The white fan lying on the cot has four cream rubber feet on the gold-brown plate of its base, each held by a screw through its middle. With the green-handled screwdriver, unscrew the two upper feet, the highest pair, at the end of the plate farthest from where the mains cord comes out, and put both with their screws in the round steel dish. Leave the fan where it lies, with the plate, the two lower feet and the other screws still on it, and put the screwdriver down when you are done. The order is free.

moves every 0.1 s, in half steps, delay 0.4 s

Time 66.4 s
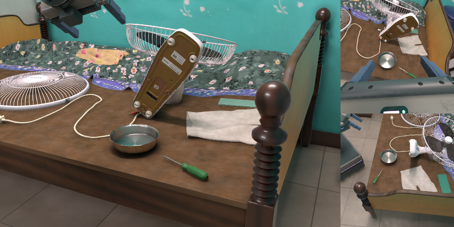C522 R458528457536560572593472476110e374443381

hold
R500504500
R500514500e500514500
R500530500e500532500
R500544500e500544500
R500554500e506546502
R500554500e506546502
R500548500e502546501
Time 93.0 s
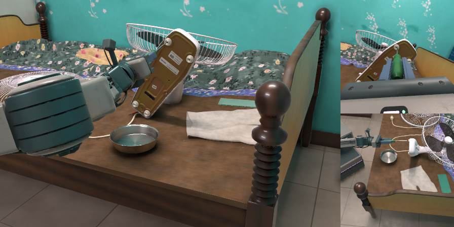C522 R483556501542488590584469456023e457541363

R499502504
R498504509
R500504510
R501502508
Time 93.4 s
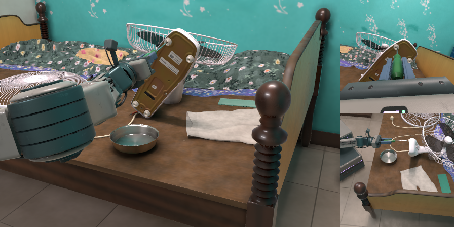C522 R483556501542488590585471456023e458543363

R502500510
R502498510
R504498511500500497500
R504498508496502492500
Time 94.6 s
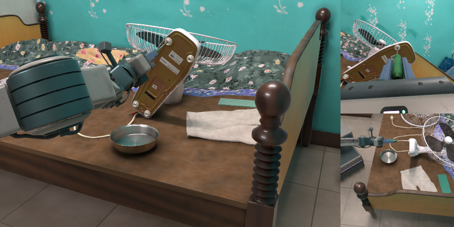C522 R484556504543487589567438459023e456537369

R497500507444516385500
R498500506444516385500
R498500506443514386500
R498500506443514386500
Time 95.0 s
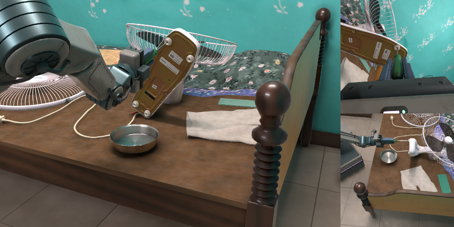C522 R484556504544486589497401485023e447518379

R498500506443516386500
R498500506446516386500
R499500504446516386500
R501500506444514385500
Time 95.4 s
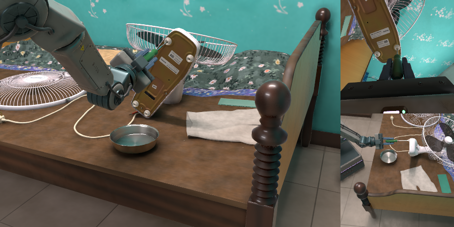C522 R485556504543485589429434523023e438507391

R498500506444516385500
R498500506444516385500
R498500506446516386500
R501498506446514386500
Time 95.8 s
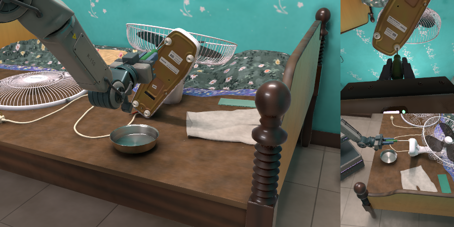C522 R485556504543485589412514545023e430501400

R498500506446514386500
R498500506445516383500
R498500506445516383500
R498498506444514385500
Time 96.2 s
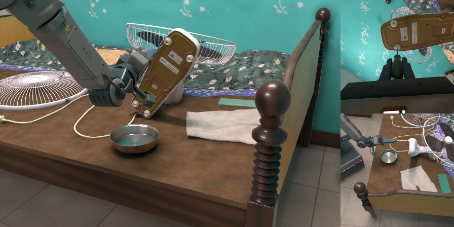C522 R485555503542485590458585533023e423498408

R498498506446514386500
R497500507447514385500
R498500506447514385500
R496500505447516385500
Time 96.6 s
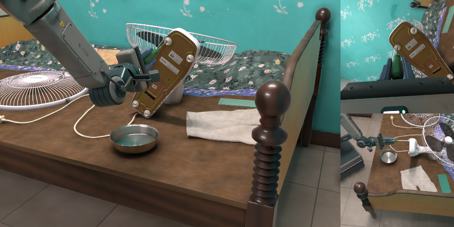C522 R486555503542486590536593498023e417497415

R498500506456512408500
R498500506476504450500
hold
hold
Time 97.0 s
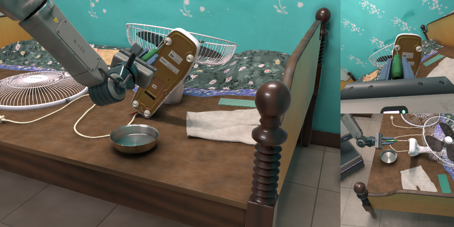C522 R486554503542487590587535464023e411497421

hold
R499502504498498499500
R502504501
R503504500
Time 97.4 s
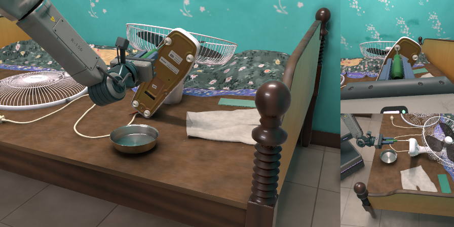C522 R486554503542487590590501457023e408498425

R504504498
hold
hold
hold
R501502498
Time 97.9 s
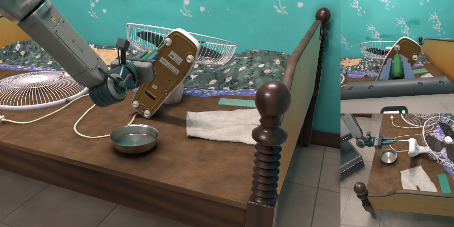C522 R486555503542487590591500458023e409498425

R500500497
R499500494
R498500493
R498500493
R497500495
R498500496
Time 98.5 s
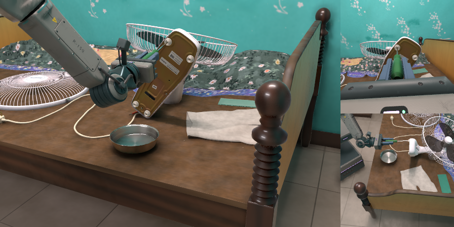C522 R486555502541487590591500458023e409498425

hold
hold
hold
R495500493520494545500
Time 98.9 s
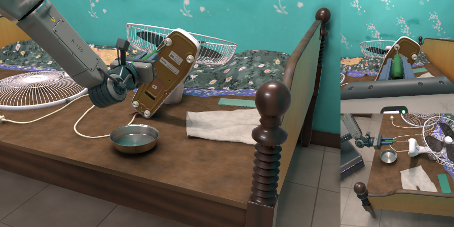C522 R486555501542488590591500458023e408497424

R493502489542488588500
R496500489551484611500
R498502496550484613500
R498500499550484613500
R500502500550484613500
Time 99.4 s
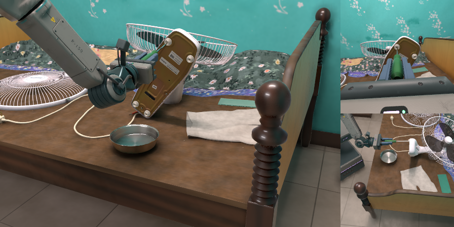C522 R485555501542488590591511460023e409497423

R500502500553482613500
R501500498552482614500
R500502500552482614500
R498500499550484613500
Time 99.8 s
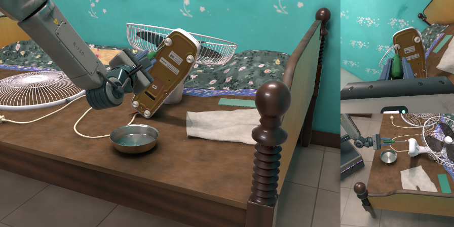C522 R484556499542487590547588491023e415496414

R497502500550484613500
R497500500550482613500
R499502502552482614500
R500500500553482613500
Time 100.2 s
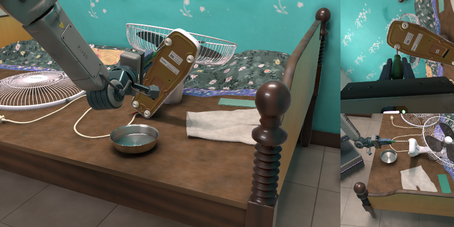C522 R484556499541486590480595524023e420497410

R498498499553484613500
R498500499552482614500
R497498500552482614500
R499500502551482611500
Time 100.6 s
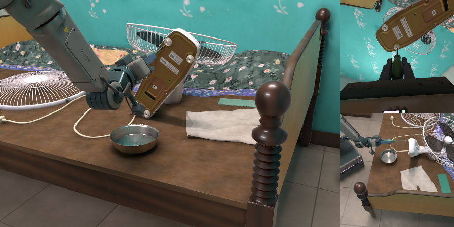C522 R484556500541487590419539543023e425498403

R497498500551482611500e539530449
R498498499553482613500
R498498499553482613500
R499498502553482613500
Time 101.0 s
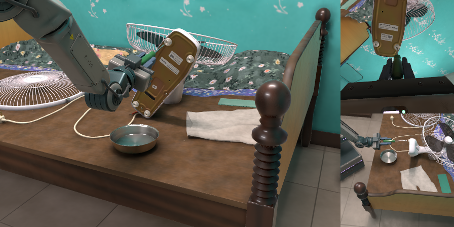C522 R483557500542487590417454532023e431501395

R500498500551482611500
R501498498551482611500
R500498497553482613500
R501498498553482613500
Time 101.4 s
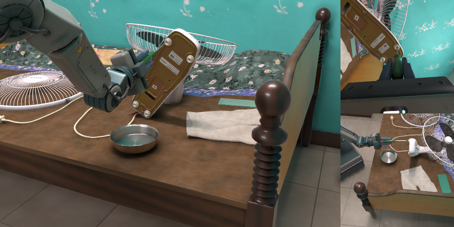C522 R483557500542487590475403497023e439507385

R501500498553482613500
R501500498551484611500
R501500498551484611500
R500500500553482613500
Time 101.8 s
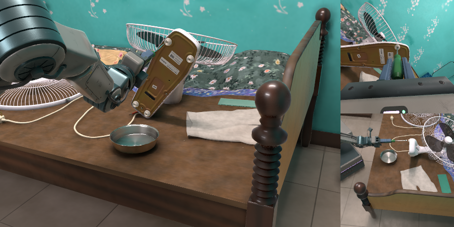C522 R483556500542487590551422465023e449520373

R501504498553482613500
R501504498551484606500
R502502501540488581500e508590496
R502500504526492554500
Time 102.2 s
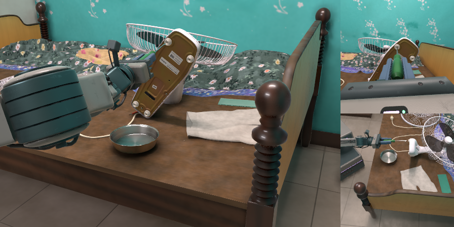C522 R482556500542488590590497457023e457542363

R500498503513496526500
hold
hold
hold
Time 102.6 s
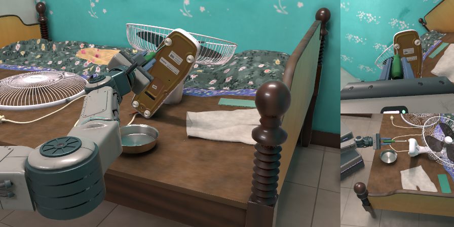C522 R483557500541487590569569478023e461565360

R501498506
R501496508
R502494510
R502496507
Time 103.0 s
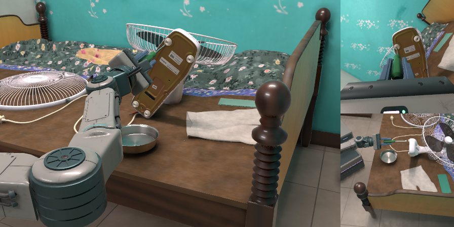C522 R483556501541487590561578484023e461569360

R504498508
R504500508
R505498509498502496500
R504498508494502488500
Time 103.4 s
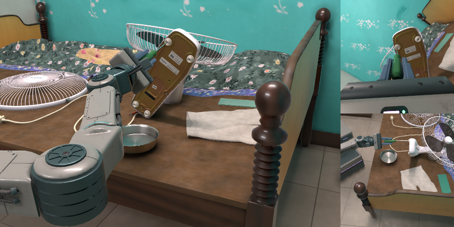C522 R483556502541487590561578484023e461568362

R501498508486504470500
R499496504478508451500
R496496505464512424500
R495494503453514402500e484386513
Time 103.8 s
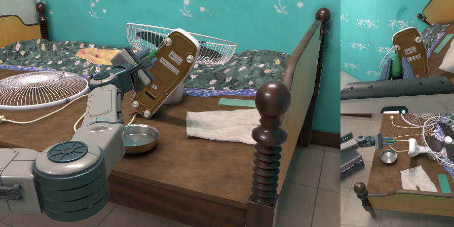C522 R484555504541487590562576483023e461568363

R495494503447514390500
R493494505447514387500
R496494505448514386500e463384539
R493494505448514386500
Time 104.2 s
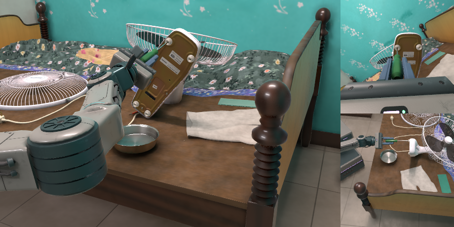C522 R484555504542488590584542466023e461558364

R496496505448514386500
R496496505448516386500
R496496505448514386500
R497498503447514387500
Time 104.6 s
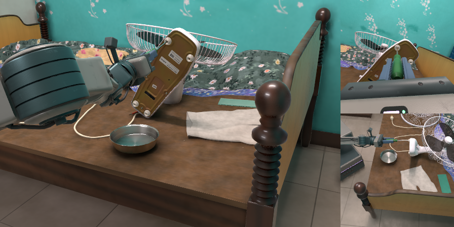C522 R484555504543488590580459456023e455533370

R497498503447514387500
R499500504448516386500
R498500506448516386500
R499500504447514387500
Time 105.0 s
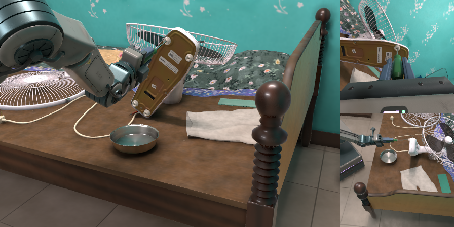C522 R484555504543487589520405477023e445514381

R499500504446514386500
R499500504446516386500
R501502506447516387500
R502502504447516387500
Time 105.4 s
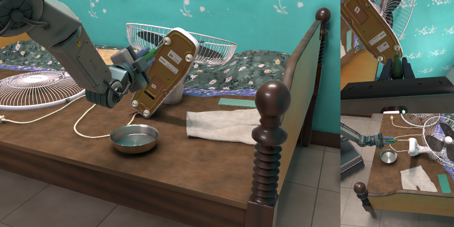C522 R484555504543486589446417513023e436505392

R502502504446514386500
R500502503446516386500
R499500504446516389500
R501500506447516387500
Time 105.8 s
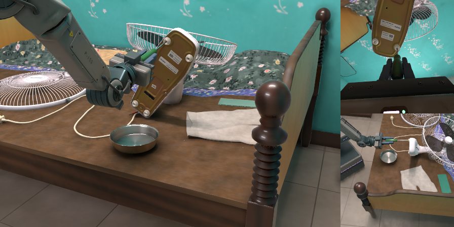C522 R484555504543485589410488541023e428500401

R502500504447516387500
R502502504447516387500
R502502504447516387500
R502500504446516386500
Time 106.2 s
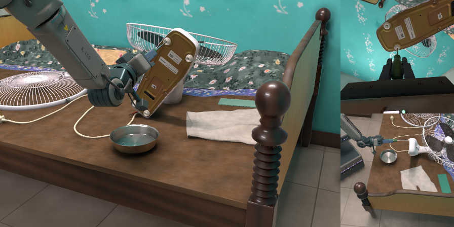C522 R485555503542486590437567540023e422498408

R500500503446516386500
R499500504447516387500
R499500504447516387500
R501500506447516387500
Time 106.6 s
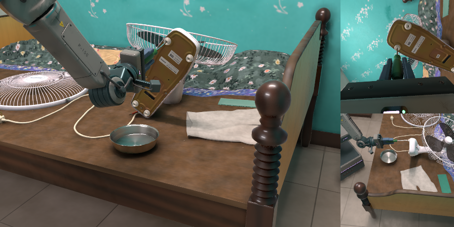C522 R485555503542485590509599512023e417497415

R499500504447516387500
R499500504451514393500
R499500504467508429500
R499500504486502470500
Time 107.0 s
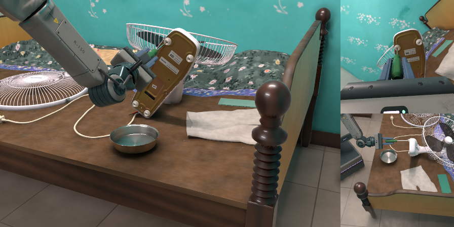C522 R486555503542487590574562474023e411497421

R499500504
hold
hold
R502502501
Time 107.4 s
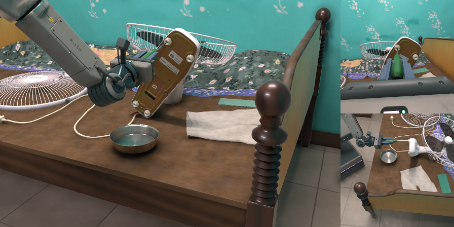C522 R486554503542487590590502457023e406498427

R503504497
R502504494
R501504493
R497502487
R496502486502498507500
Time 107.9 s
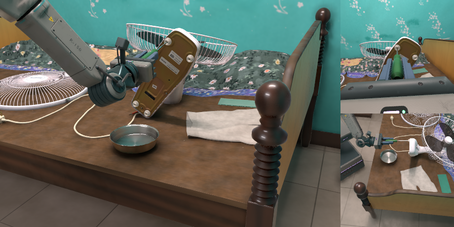C522 R486555502542487590591501458023e406498427

R496502486519494544500
R494502488539488586500
R496500492549484607500
R498500496550484613500
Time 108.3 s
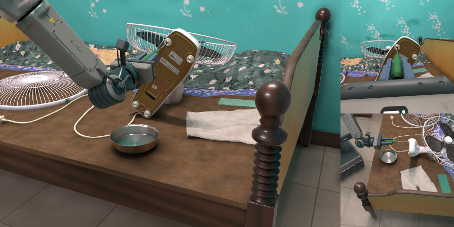C522 R485555501542487590591501458023e407498427

R500502500550484613500
R497500500552484614500
R499502502552482614500
R499500502552482614500
